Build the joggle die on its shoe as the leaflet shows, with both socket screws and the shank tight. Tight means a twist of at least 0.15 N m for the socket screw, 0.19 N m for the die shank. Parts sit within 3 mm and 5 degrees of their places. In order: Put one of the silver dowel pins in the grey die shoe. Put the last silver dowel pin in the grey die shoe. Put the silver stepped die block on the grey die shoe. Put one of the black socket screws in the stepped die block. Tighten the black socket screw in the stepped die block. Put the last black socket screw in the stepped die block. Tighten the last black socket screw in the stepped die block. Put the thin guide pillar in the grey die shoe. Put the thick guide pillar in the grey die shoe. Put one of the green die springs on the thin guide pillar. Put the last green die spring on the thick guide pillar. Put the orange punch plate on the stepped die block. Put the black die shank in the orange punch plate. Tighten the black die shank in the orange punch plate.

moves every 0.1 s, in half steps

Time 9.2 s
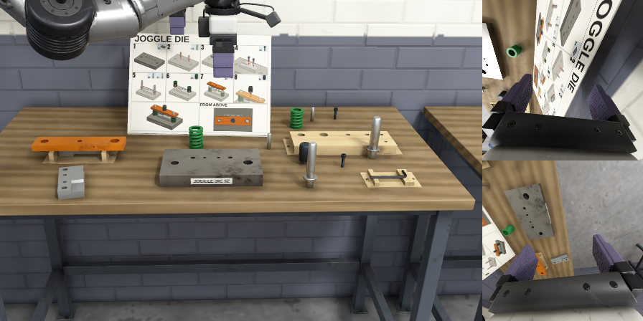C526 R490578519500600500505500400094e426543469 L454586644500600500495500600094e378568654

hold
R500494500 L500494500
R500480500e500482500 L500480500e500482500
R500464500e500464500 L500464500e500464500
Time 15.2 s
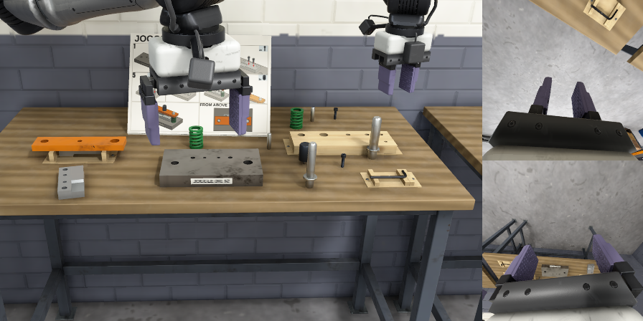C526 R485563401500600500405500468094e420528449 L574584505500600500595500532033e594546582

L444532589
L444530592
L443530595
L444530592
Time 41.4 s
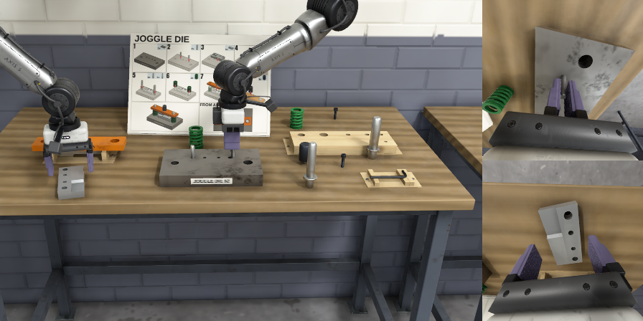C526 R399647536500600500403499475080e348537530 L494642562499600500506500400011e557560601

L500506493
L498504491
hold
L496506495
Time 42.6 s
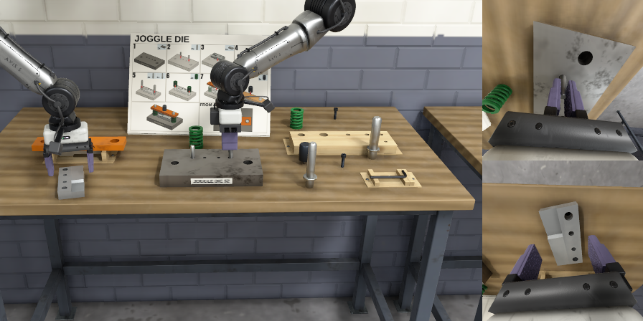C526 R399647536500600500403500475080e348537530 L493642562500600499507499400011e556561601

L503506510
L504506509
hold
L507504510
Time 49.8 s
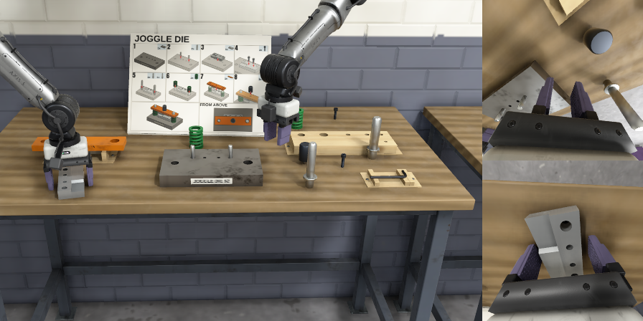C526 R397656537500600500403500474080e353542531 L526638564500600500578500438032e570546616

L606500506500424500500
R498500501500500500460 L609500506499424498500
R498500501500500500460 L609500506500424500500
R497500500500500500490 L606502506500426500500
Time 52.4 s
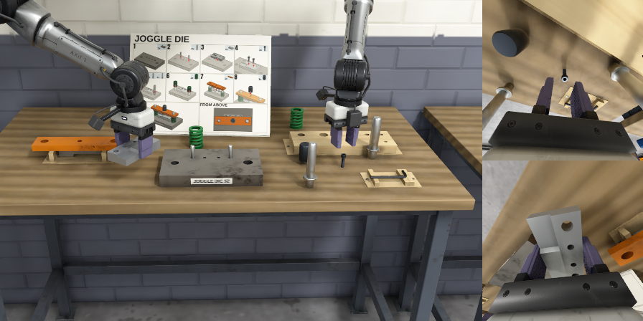C526 R438639547499600500418499557058e370550559 L566641566501600500595500532032e576537623

R606476528500564500500
R602476526500564500500e599512576
R603478528499562498500e603506568
R604480525499562498500e608498564
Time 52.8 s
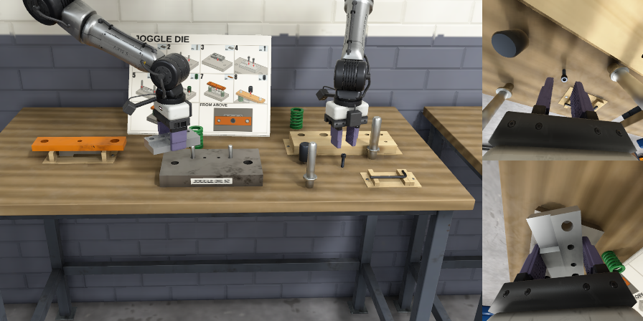C526 R460635553499600500453499588058e392553576 L566641566501600500595499532032e576537623

R602484526500560500500e611492559
R590490523500554500500
R570498520499544498500
R540508513499524498500
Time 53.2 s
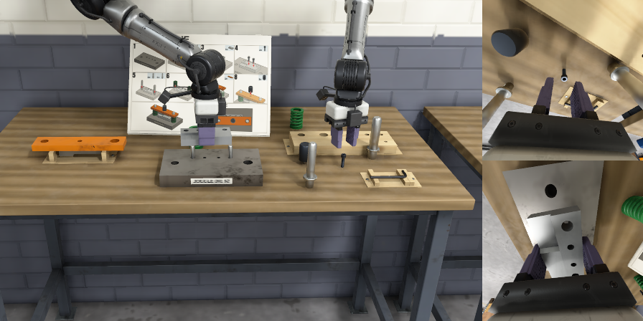C526 R480634558499600500492500600058e413551586 L566641566501600500595499532032e576537623

R515514504500508500500 L498502501
R503508498
hold
hold
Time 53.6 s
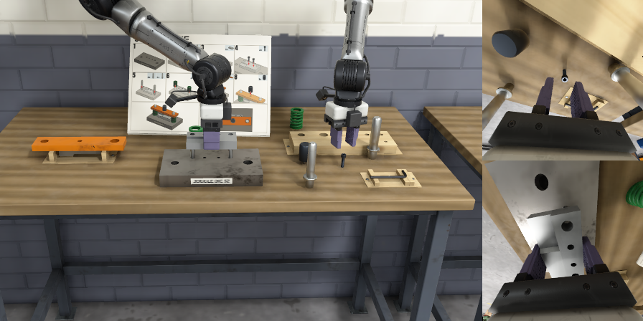C526 R482637558499600500496500600058e417551585 L566641566501600500595500532032e576537623

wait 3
R500494500
hold
hold
R500496500
R500500500500500497500
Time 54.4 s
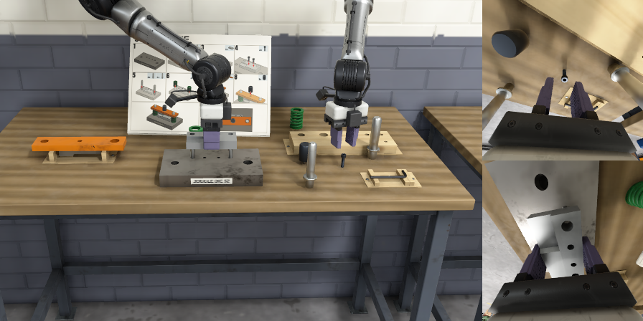C526 R482637558499600500495500600058e416551585 L566641566501600500595500532032e576537623

R500504500
R500506500
R501506502
R501506502
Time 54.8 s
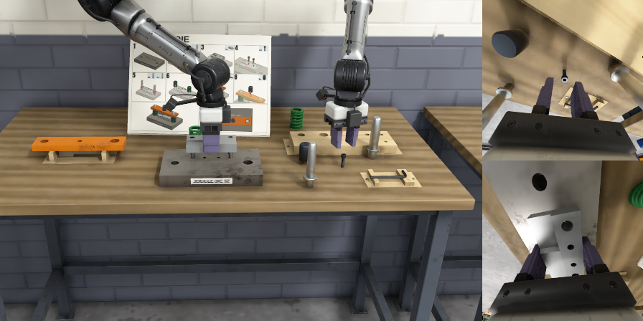C526 R481640558500600501495499600058e417552585 L566641566501600500595500532032e576537623

R500506500
R502504499
R500504500
R500504500e498506491
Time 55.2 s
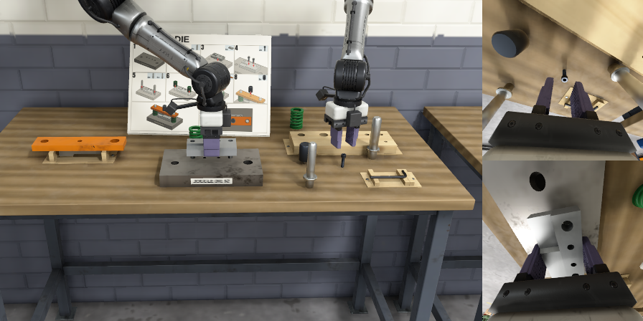C526 R482642558500600500495500600058e417553584 L566641566501600500595500532032e576537623

R500504500
R500504500
R502504499
R500502497
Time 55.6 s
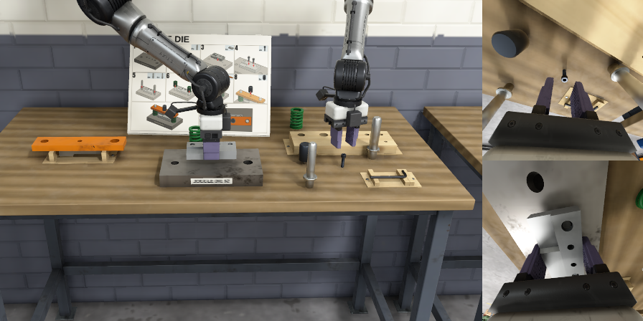C526 R481645558500600501495499600058e417554582 L566641566501600500595500532032e576537623

R502502499
R501504502
R503504500
R502504499
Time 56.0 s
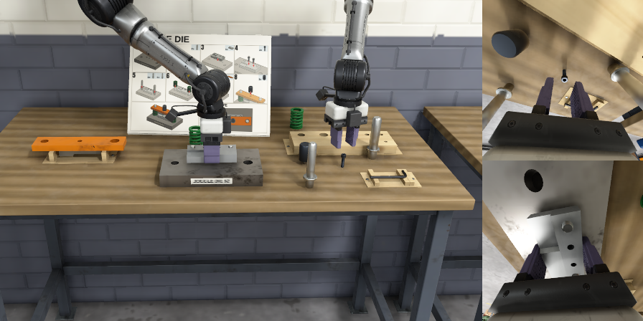C526 R482647558500600500495500600058e418555581 L566641566501600500595500532032e576537623

R502504499
R502504499
R502500499
R502498499
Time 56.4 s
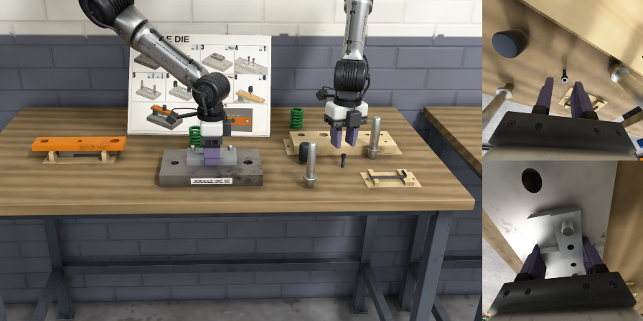C526 R482648558500600500496500600058e419555580 L566641566501600500595500532032e576537623

hold
hold
R502494499
hold
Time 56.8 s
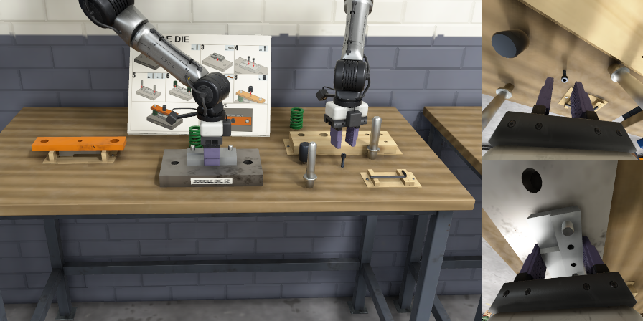C526 R482648558500600501496499600058e419555580 L566641566501600500595500532032e576537623

hold
hold
R502500499500500500514
R502500499500500500512
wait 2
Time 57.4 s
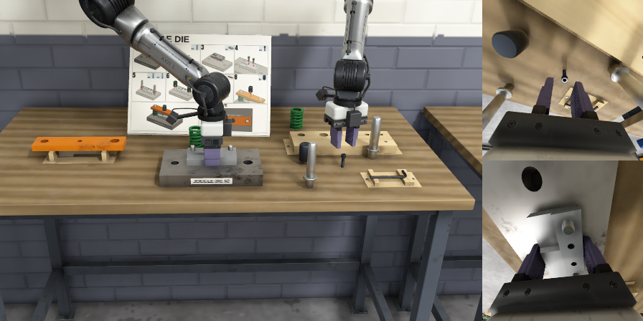C526 R482648558500600500496500600067e419555580 L566641566501600500595500532032e576537623

hold
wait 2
R498500501
hold
hold
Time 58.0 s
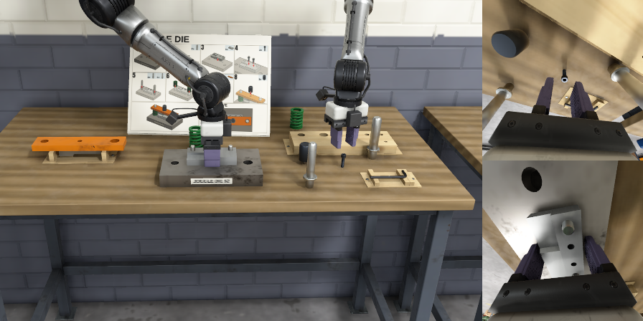C526 R482648558500600501496499600070e419555580 L566641566501600500595500532032e576537623

hold
R498476501 L503508500
R493450498 L506518501
R472432489500494500500 L504526499
